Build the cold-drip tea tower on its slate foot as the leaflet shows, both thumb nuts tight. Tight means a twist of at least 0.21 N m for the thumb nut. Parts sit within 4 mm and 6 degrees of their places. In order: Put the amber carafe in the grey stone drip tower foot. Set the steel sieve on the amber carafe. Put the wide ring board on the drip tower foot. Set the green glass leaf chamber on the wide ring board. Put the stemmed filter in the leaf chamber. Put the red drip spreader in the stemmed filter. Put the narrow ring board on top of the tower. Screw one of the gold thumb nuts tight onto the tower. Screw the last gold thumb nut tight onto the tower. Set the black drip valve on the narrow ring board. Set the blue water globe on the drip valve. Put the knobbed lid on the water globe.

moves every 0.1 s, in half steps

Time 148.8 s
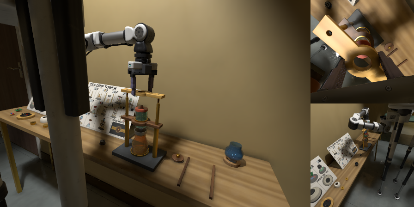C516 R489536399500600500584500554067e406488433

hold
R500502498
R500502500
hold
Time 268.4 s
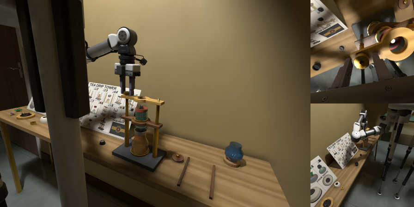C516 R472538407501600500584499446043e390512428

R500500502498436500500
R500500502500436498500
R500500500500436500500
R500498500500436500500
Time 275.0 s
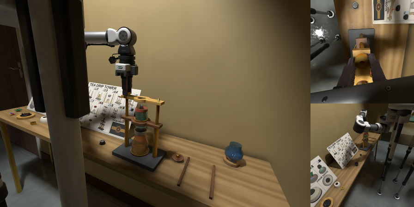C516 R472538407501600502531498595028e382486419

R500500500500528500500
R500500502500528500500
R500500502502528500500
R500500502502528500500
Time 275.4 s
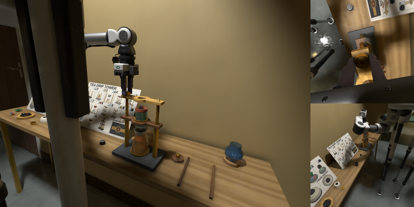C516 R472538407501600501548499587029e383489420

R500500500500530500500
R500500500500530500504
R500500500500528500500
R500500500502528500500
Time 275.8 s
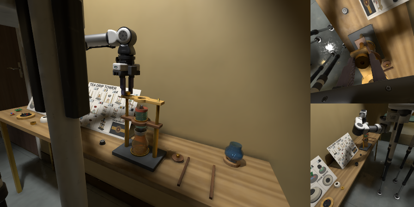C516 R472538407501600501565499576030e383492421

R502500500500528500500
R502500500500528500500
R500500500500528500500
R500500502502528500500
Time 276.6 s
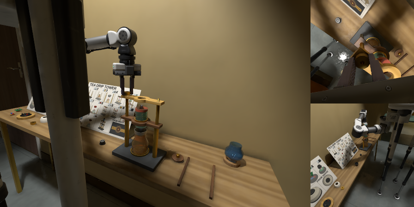C516 R472538407501600501591499542028e385498424

R500502498500576500500
R500502500502584500500
R500502500502586500504
R500500500500584500500
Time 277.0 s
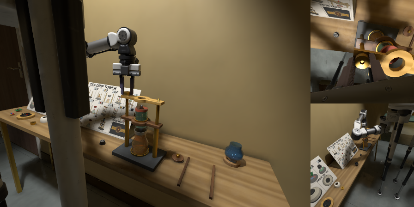C516 R472538407501600501599499486030e387506426

R500500500500572500500
R500500500500550500504
R500500500500534500500
R500500500500530500500
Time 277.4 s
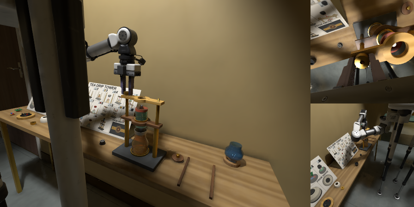C516 R472538407501600500586499449029e390511428

R500500500500530500504
R500500500500528500500
R500500500500528500500
R500500500500528500500
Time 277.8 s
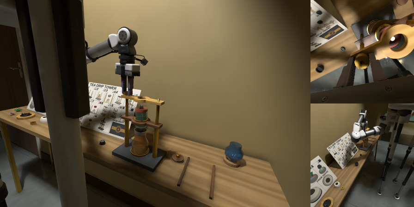C516 R472538407501600500574499433030e391513428

R500500500500528500500
R500500500500540500500
R500500500500562500500
R500500500500578500500
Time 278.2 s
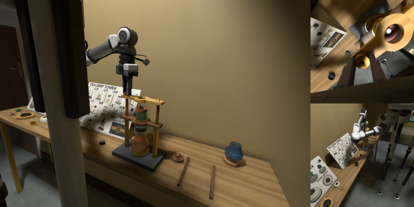C516 R472538407501600500551499414029e393517429

R500500500500564500500
R500500500500534500504
R500500500500510500504
hold
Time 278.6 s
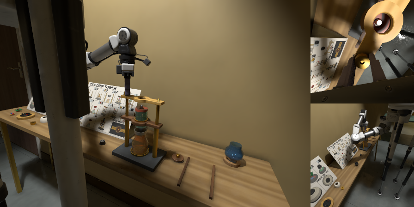C516 R472538407500600500524499403029e395521430

hold
hold
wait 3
R500500500500500500514
hold
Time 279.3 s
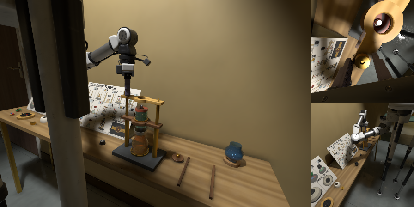C516 R472538407500600500524500403043e395521430

hold
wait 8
R500500500500486500500
R500500500500462500500
R500500500500442500500
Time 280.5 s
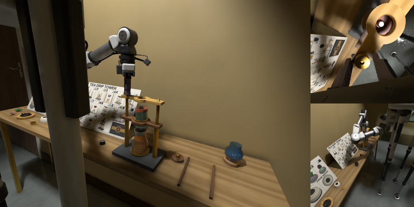C516 R472538407500600500535500406043e394519430

R500500500500436500500
R500500500500436500500
R500500500500436500500
R500500498500434498500
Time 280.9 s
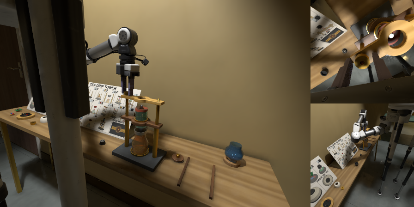C516 R472538407500600500573500432043e391514429

R500500498500434498500
R498500500500436498500
R500500502498436500500
R500500500498436500500
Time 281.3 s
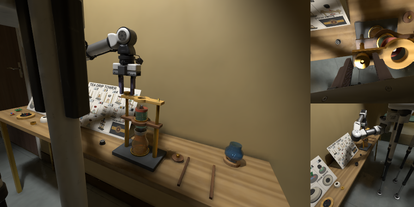C516 R472538407501600500596499472043e388508427

R502500500500434500500
R500498500500436500500
R500498500500436498500
R500500502500436498500
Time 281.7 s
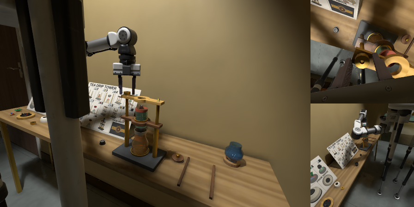C516 R472538407501600501598499518043e386502425

R500500500500434500500
R500500500500434500500
R500500500500436500500
R500500500500436498500
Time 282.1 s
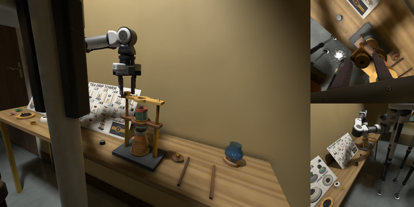C516 R472538407501600501580499560043e384495423

R500500500500436498500
R498500500498436500500
R500500500498436500500
R500500500500434500500
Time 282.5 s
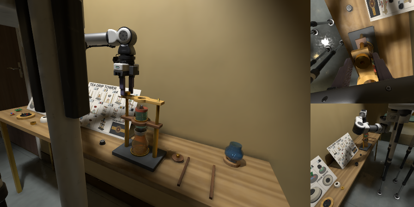C516 R472538407501600501544499590043e383489420

R500500500500434498500
R500500500500436498500
R500500500500436500500
R500500500500436500500
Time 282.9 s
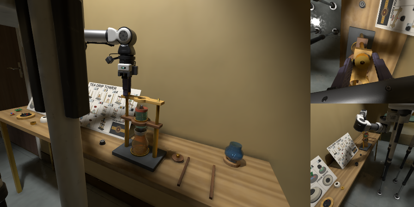C516 R472538407501600501499499600043e382482417

R500498500500450500500
R500498500500474500500
hold
hold
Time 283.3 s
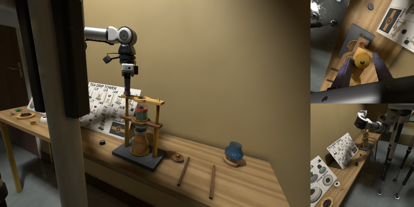C516 R472538407500600502476499597043e382478415

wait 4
R500500500500500500493
hold
hold
R500500500500500500504
hold
hold
hold
R500500500500500500493
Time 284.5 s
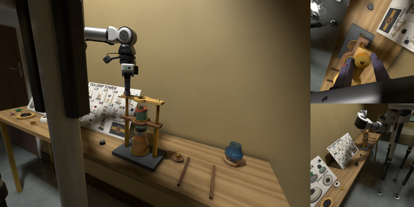C516 R472538407500600502476499597037e382478415

hold
hold
R500500500500500500504
R500500500500500500504
R500500500500500500504
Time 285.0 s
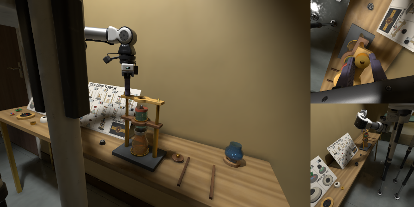C516 R472538407500600502476499597031e382478415

R500500500500500500504
hold
R500500500500500500504
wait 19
R500500500500518500500
R500502500500550500500
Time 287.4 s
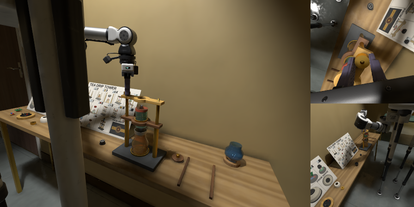C516 R472538407500600501480499598030e382478416

R500502500500574500500
R500500500500572500504
R500500500502552500500
R500500500502534500500
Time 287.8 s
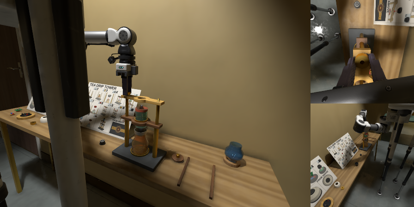C516 R472538407501600501526499597029e382486419

R500500500502528502504
R500500500500528500500
R500500500500528500500
R500500500500528500500
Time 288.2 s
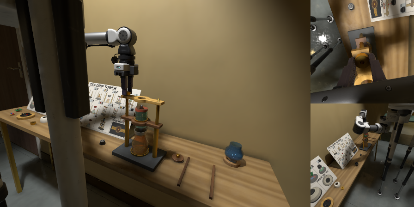C516 R472538407501600501544498590029e382489420

R500500500500528500500
R500500500500528500500
R500500500502528500500
R500500500502530500504
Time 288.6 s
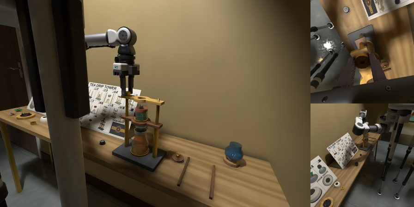C516 R472538407501600501561498580030e383492421

R500500500500530500500
R500500500500528500500
R500500500500528500500
R500500500500528500500
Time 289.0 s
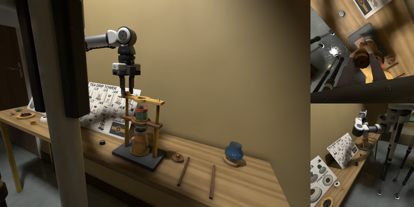C516 R472538407501600501576498565030e383495422

R500502500500528500500
R500502500502528500500
R500500500502528500500
R500500500500540500500
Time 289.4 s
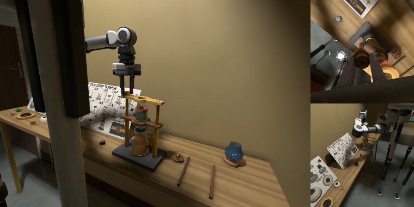C516 R472538407501600501587498549029e384497423

R500500502500560500504
R500500500500576500500
R500500500502584500500
R500500500502584500504
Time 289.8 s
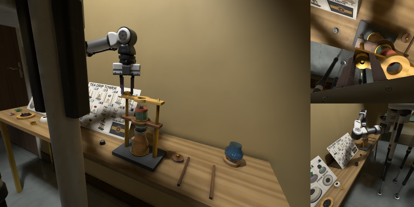C516 R472538407501600500600499502030e386504426

R500500500502584500500
R500500500500584500500
R500502500500584500504
R500502500500584500500
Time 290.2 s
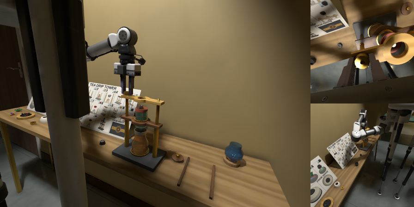C516 R472538407501600500584499445030e390512428

R500502502500584500504
R500500500500584500500
R500498500500584500500
R500500500500566500500
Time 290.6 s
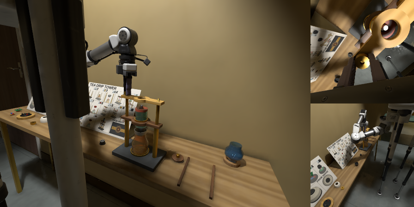C516 R472538407500600500538499408028e394519430

R500500500500534500504
R498500500500512500504
hold
hold
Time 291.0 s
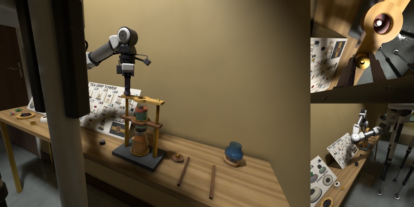C516 R472538407501600499523499403029e395521430

hold
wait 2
R500500500500500500515
R500500500500500500514
hold
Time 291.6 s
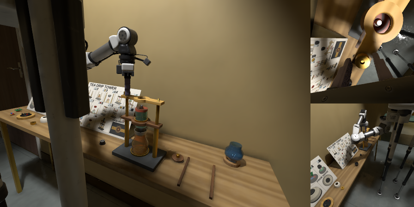C516 R472538407501600499523499403044e395521430

hold
hold
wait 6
R500500500500486500500
R500500500500462500500
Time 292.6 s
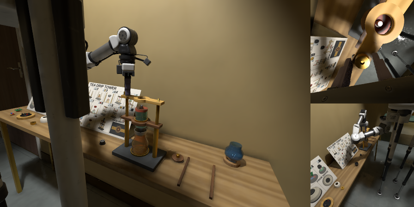C516 R472538407501600499530499405043e395520430

R500500500500442500500
R500500500500436500500
R500500500500436498500
R498500500500436498500
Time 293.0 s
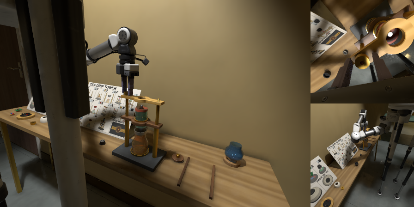C516 R472538407501600500569499427043e392515429

R500500500500448500500
hold
R502500500498492500500
hold
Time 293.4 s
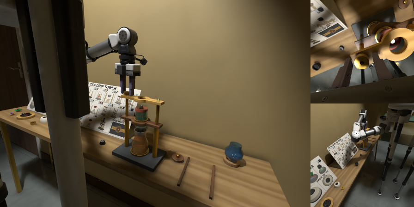C516 R473538407501600499581499441043e390513428

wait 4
R500500500500500500460
R500500500500500500460
R500500500500500500460
hold
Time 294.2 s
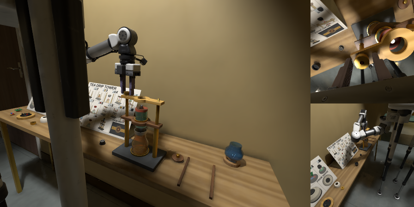C516 R473538407501600499581499441035e390513428

R500500500500500500465
hold
hold
hold
hold
R500500500
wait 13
R500500500500506500500
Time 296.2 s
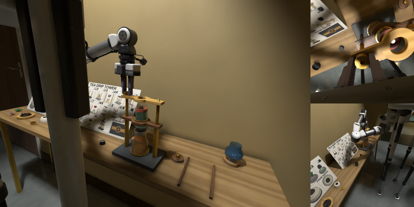C516 R472538407501600499581499441029e390513428

R500500500500514500500
R500500500500520500500
R500500500500520500500
R500500500500514500500
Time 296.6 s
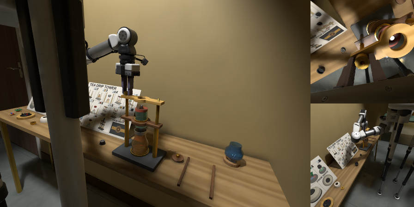C516 R472538407501600499573499432030e391514428

R500500500500510500500
R500500500500510500500
R500500500500508500500
R500500500500508500500
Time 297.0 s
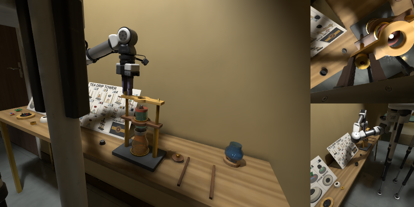C516 R472538407501600499569499428029e391515429

R500500500500508500500
R500500500500508500500
R500500500500508500500
R500500500500510500500
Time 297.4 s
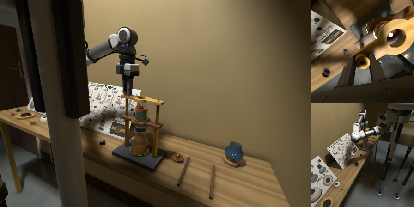C516 R472538407501600499565499424029e392515429

R500500500500516500500
R500500500500520500500
R500500500500494500500
hold
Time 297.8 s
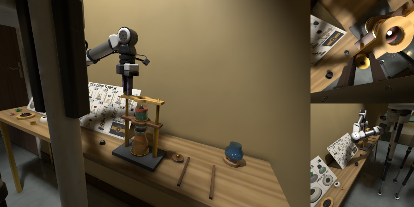C516 R472538407501600499563499422029e392516429

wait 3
R500500500500498500515
R500500500500498500514
hold
hold
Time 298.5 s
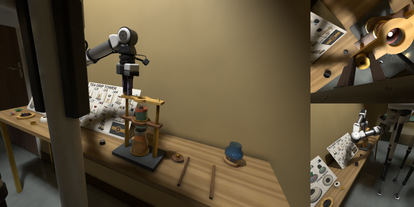C516 R473538407501600499564499423034e392516429

hold
hold
hold
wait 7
R500492500500498500500e496482498
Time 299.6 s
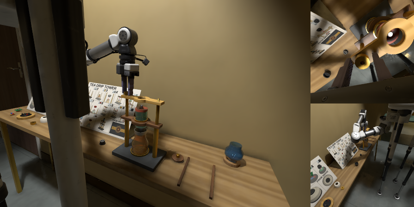C516 R472538407501600499564499423043e392515429

R498480500500496500504e492462496
R492462504500494500500e476432486
R486454506500490500500e461410473
R478460512500480500497e451410461
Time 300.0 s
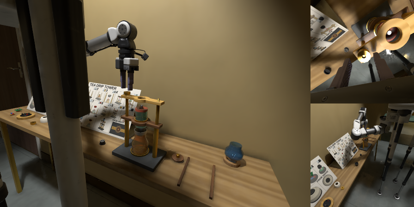C516 R472532408501600499567499426047e387503426

R472480515500470500500e447430453
R462492521500464500500e437436437
R452500525500462500500e431434421
R449500529500460500500e435444419
